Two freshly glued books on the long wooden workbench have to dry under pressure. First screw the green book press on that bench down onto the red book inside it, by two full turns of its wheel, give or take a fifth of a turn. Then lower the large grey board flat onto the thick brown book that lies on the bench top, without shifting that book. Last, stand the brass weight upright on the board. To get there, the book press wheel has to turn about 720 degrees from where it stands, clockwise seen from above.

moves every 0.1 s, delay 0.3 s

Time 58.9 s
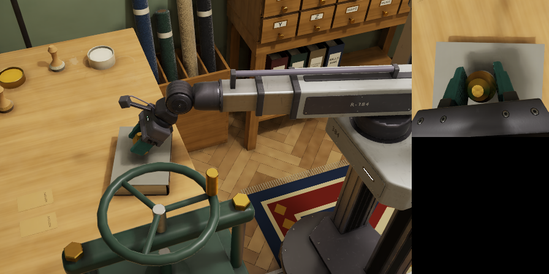C547 R448734465437577488481500598040e504697472

R500505500e501506500
R500511500e501513500
R501515500e501517500
R501512500e502514500
Re501507500
hold
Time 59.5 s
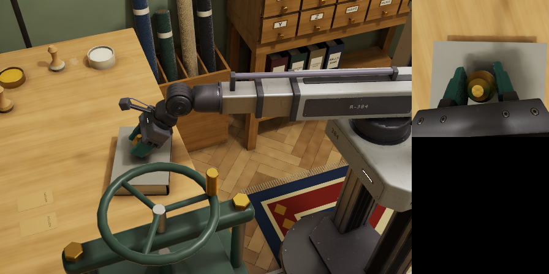C547 R448737465437577488481500598040e504698472

hold
hold
R500499500
hold
hold
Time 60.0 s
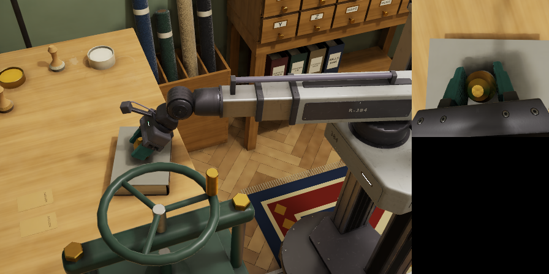C547 R448739465437577488481500598040e504702472

hold
R500501500500500500530
hold
hold
R501500500
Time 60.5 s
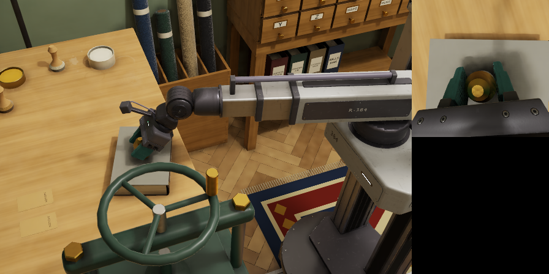C547 R448739465437577488481500598040e504701472

hold
hold
hold
hold
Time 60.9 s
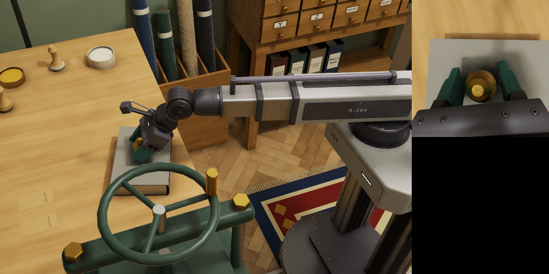C547 R448739465437577488481500598058e504701472

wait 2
R500499500
R500495500e500496500
R500489500e500489500
R500481500e500482500
R500475500e501477500
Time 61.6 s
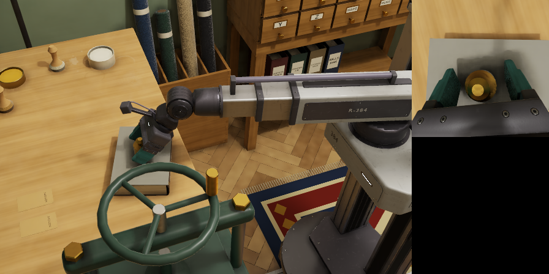C547 R448739465437577488481500598070e504701472

R500469500e503475501
R500468500e503475501
R500469500e502476501
R500472500e501476500
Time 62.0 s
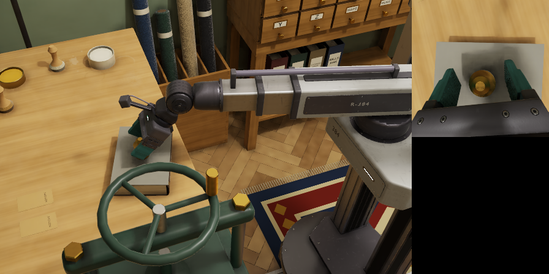C547 R448733465437577488481500598070e504695472

R500472500e500476500
R500472500e500476500
R500470500e501476500
R500471500e501476500
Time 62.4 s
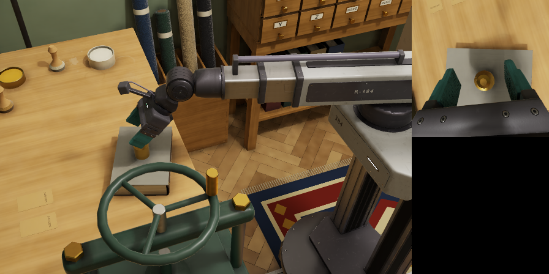C547 R448722465436576487481500598070e505685472

R500472500e500476500
R500474500e499476500
R500479500e497477500
R500488500e498486500
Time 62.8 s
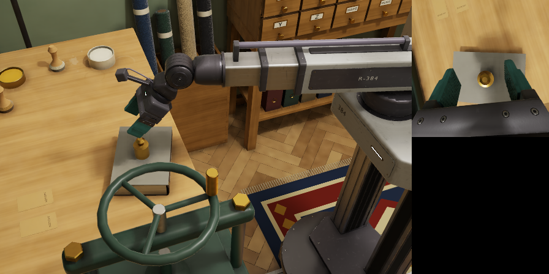C547 R448712465436576487481500598070e505675472

hold
hold
hold
hold
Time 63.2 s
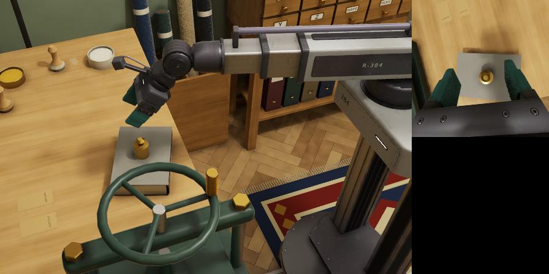C547 R448704465437577488481500598070e504666472

hold
hold
hold
hold
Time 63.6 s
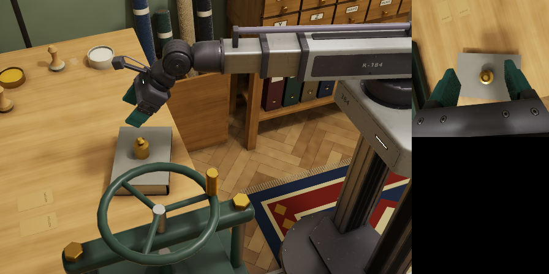C547 R448704465437577488481500598070e504666472

hold
hold
hold
hold
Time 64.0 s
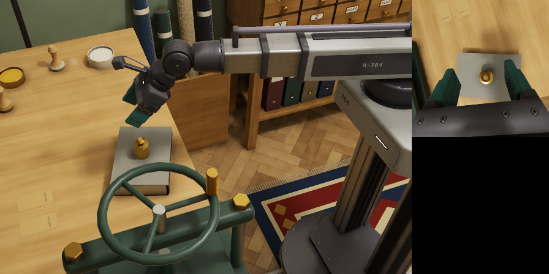C547 R448704465437577488481500598070e504666472

done
